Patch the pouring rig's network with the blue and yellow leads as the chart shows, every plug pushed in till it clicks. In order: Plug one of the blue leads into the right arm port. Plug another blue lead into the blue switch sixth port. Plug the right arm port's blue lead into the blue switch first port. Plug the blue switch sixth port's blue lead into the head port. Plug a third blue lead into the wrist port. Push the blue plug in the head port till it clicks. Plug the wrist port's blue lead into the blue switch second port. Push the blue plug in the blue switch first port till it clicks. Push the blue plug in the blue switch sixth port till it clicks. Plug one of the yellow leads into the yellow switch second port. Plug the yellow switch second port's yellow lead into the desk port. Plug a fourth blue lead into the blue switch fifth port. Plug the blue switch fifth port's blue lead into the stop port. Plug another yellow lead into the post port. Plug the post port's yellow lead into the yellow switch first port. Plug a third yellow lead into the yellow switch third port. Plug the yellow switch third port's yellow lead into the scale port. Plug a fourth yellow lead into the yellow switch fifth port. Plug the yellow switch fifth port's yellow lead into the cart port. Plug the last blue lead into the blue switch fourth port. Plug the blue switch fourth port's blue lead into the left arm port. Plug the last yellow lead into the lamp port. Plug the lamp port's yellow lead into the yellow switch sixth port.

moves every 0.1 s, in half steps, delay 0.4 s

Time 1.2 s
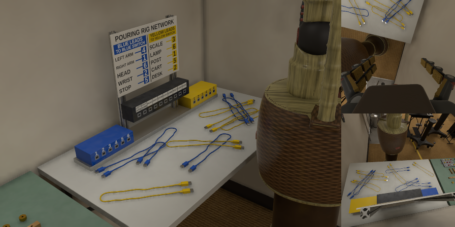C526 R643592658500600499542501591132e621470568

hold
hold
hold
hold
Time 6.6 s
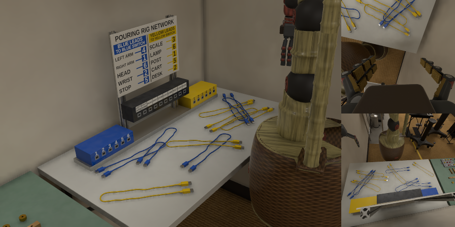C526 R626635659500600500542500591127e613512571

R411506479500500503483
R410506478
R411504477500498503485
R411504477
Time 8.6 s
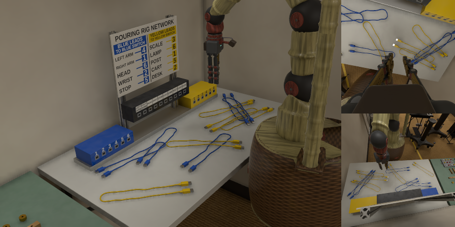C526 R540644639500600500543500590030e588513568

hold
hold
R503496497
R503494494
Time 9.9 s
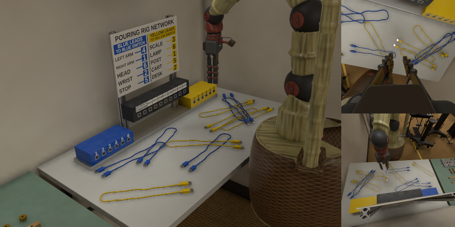C526 R539643638500600500542500591030e587513567

R426512446499484501500
R426512446499484501500
R426514446499482501500
R426514446500482503500
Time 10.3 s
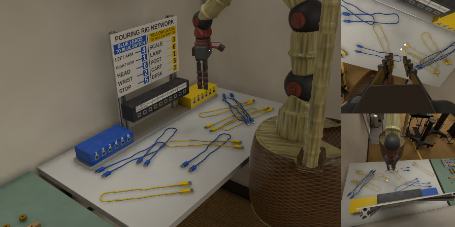C526 R526646629500600500533500594030e582514566

R426512446500484503500
R426514446499484501500
R426512446499484501500
R426512446500484503500
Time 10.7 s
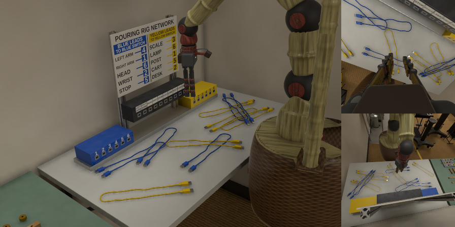C526 R511650617501600500522500598030e575516565

R426512446500484503500
R428512444499482501500
R426512446499482501500
R429512449499484501500
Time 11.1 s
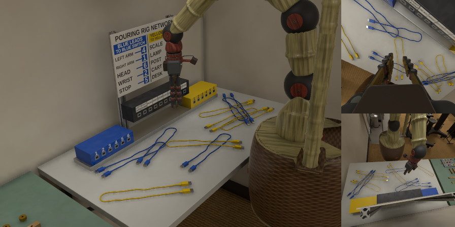C526 R495653606501600500510500599030e566519563

R444510459499488501500
R461506474498492504500
R482500487498496504500
R497498497
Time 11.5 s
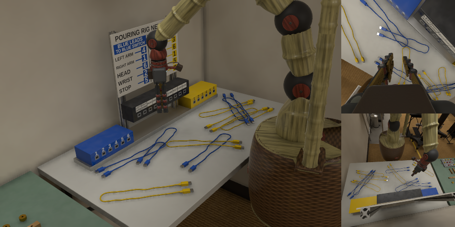C526 R480656595501600500498500600030e556523561

hold
hold
hold
hold
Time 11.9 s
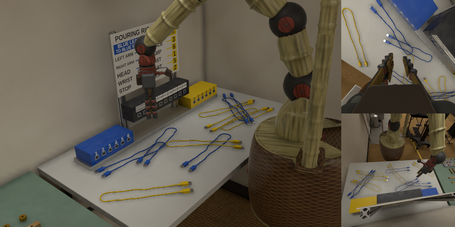C526 R471658588500600500492500600030e550526559

R504496502
R504496504
hold
hold
R503498500
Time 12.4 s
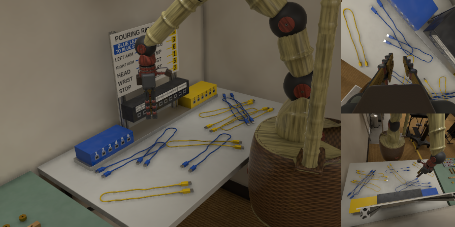C526 R471658588500600500492500600030e550526559

hold
R494500494500496500503
R479502487500490500503
R458510473500484500497
R437518463500478500500
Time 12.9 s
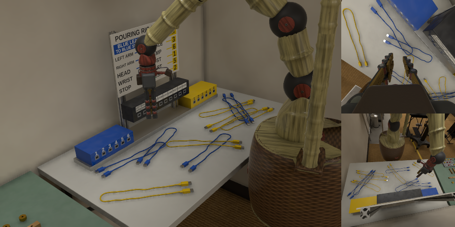C526 R471658588499600500492500600030e550526559

R429528457500474500494
R426532457500472500500
R429534460500474503500
R429536463500474503500
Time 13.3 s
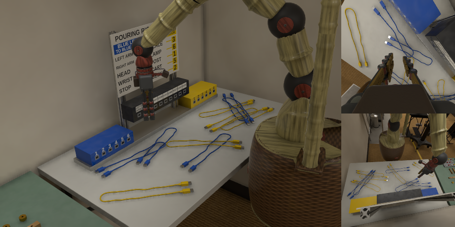C526 R466659586500600500486500599031e547528559

R430538461500474503500
R432542463499472501500
R433546464499472501500
R436552467500474503500
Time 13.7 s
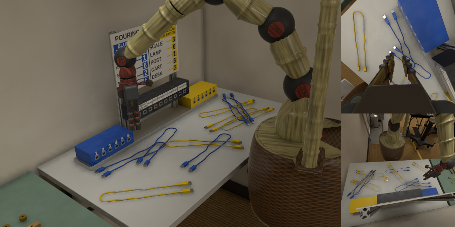C526 R451667576501600500468500595025e535536556

R440556469500476503500
R444562470500476503500
R451556475498478504500
R464544482498484504500
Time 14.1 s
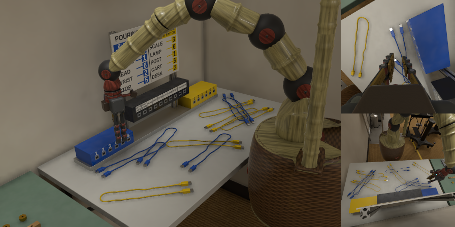C526 R436676568501600500450501587025e523548554

R480524491500490503500
R494508497
hold
hold
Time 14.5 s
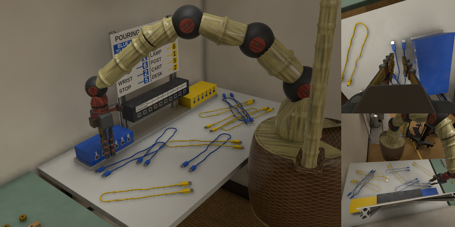C526 R424689562501600500437501577025e512562551

hold
R498504504503500503503
R494510506507500507497
R491520508510500510500
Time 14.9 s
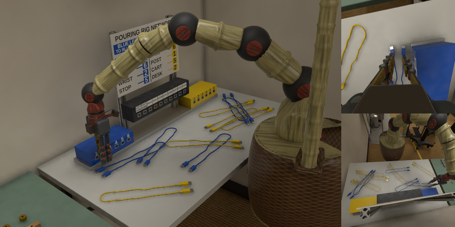C526 R421692560500600500433500574025e510565550

R490526510511500512500
R491530511514500512507
R493530510512500510500
R496524507508500509500
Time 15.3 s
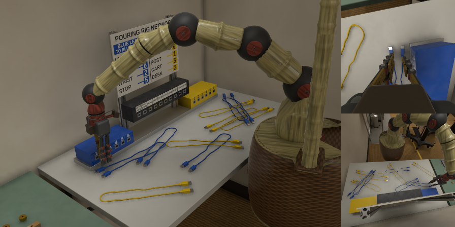C526 R421694561498600502433498574025e510566550

R497516503506500506500
R501506501
R503500500501500501500
hold
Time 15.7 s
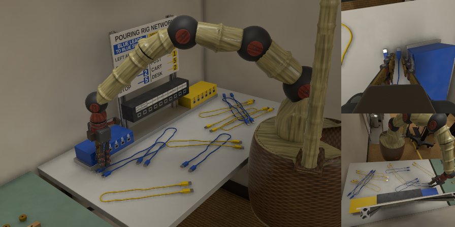C526 R418700563491599510434487574022e509568548

hold
hold
hold
R503498503
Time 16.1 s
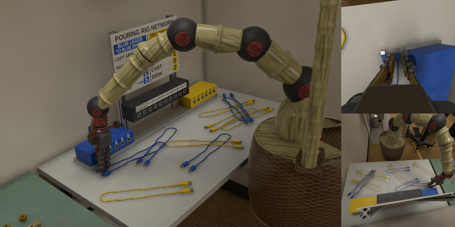C526 R418703563489599512434483573022e509569547

R503502503
R503506503
R504508502499500499500
R504508502494500497500
R503506503492500494500
R503504503490500493500
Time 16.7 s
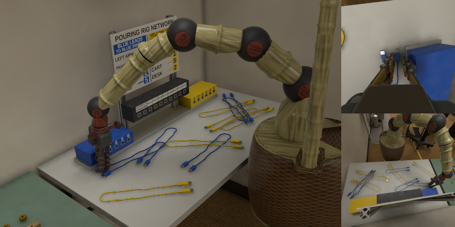C526 R418704563489599512434483573022e509570548

R503502503490500493500
R504502502489500491500
R504502502490500490500
R504502502492500491500
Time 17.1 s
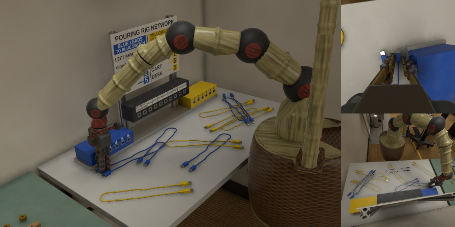C526 R418706564492599509434488574022e508572549

hold
R503500500497500500500
R504500499
hold
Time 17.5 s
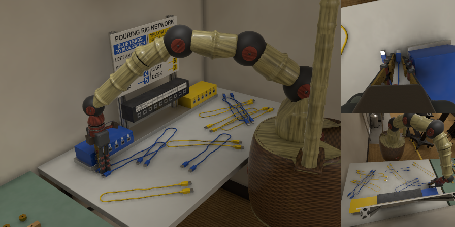C526 R418706564499600502433498574022e506576551

hold
R504504502500502500500
R503508503
R503508503500502500500
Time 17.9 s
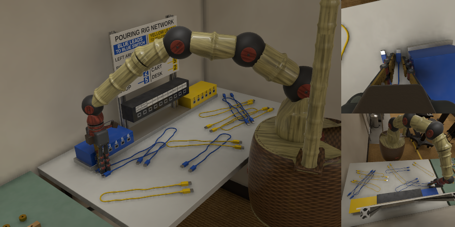C526 R418706564500600499433500574022e505577553

hold
hold
R503508500500502500490
R503508500500502500490
R503508500500500500490
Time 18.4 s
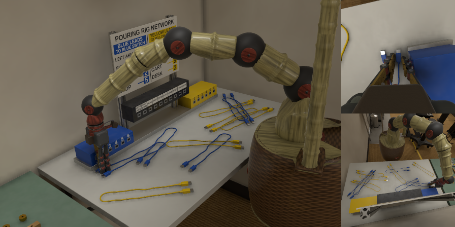C526 R418706564500600499434500575022e505578553

hold
R506508500500500500489
hold
hold
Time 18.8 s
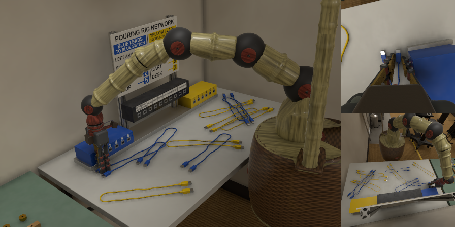C526 R418706564500600499434501575022e504578553

hold
hold
hold
hold
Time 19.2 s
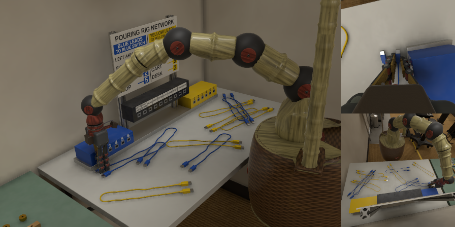C526 R417706564500600500434500575014e505578553

hold
R506502500500500500515
R506498500500500500506
hold
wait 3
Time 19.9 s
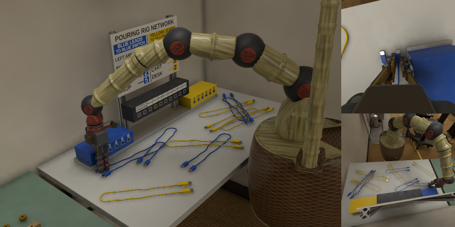C526 R417706564500600500434500575014e505578553

R507498502
R508498503
R508500503
hold
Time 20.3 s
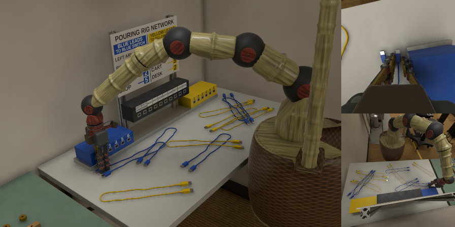C526 R417706564500600500434500575020e505578553

hold
R504500502500500500490
R504500502500500500490
R504500502500500500490
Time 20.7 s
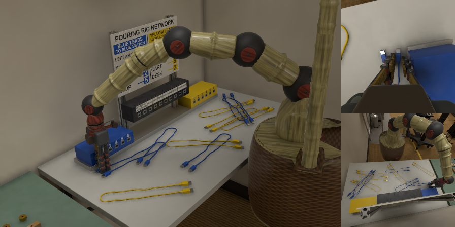C526 R418706564500600499434500575020e505577553

hold
hold
R504500502500500500493
hold
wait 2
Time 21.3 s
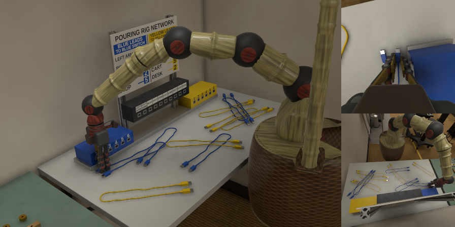C526 R418706564500600499434500575015e505577553

hold
hold
hold
hold
hold
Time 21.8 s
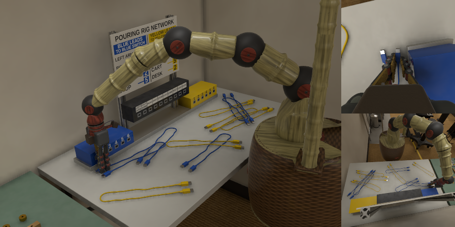C526 R418706564500600499434500575014e505577553

R513480499500502500500
R524458499500506500500
R540432504500514500500
R556424510500522500500
R566430517500530500500
R567440524499536499500
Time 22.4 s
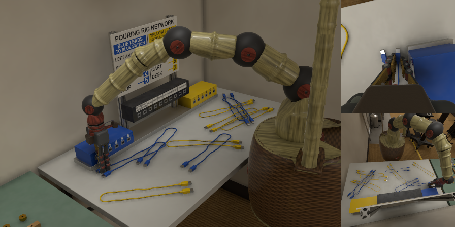C526 R419706564500600499434501575014e505576553

R563452531500538497500
R557460537500540497500
R557468540500540497500
R554470540499540499500
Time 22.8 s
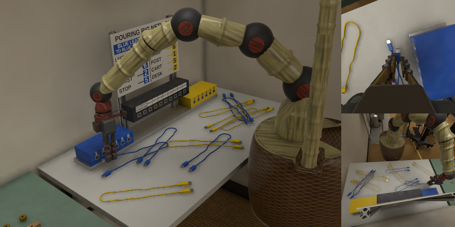C526 R428693566499600500445499584014e514561553

R553472541500538500500
R550474544500538500500
R544476549501540499500
R540478553500540497500
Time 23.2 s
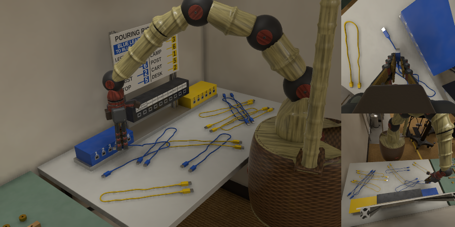C526 R440685573499600500470500595014e522550556

R538478558499538499500
R539478562500538500500
R539478565500538500500
R541482566501540499500
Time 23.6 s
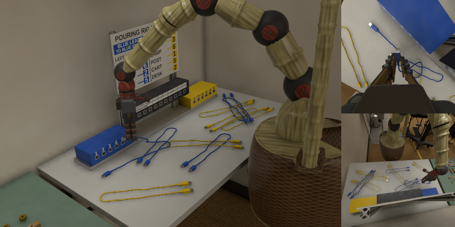C526 R450680582499600500498500600014e529544560

R539484567501540499500
R539488567501538499500
R539490570500538500500
R538492569500538500500
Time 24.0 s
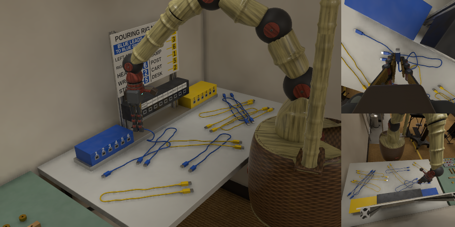C526 R457676595499600499525501597014e534541566

R531492559500530500500
R523494542501522499500
R512496522
hold
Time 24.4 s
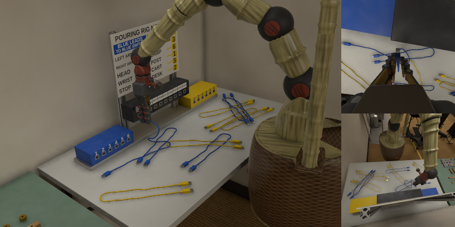C526 R464674609499600500551501586014e539539572

hold
hold
hold
hold
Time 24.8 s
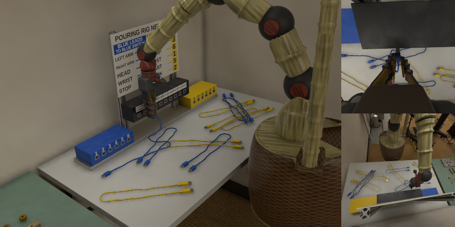C526 R469674618500600500564500576014e541539577

R500496503
R496496507
R494494508
R494494508
R496494507
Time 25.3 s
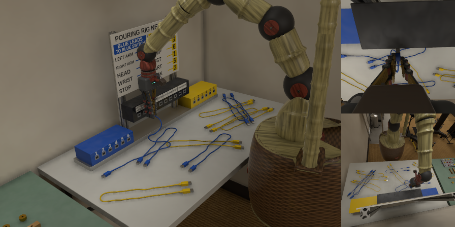C526 R469674618500600500564500577014e541539576

R496496504
R497498503
R497498503
hold
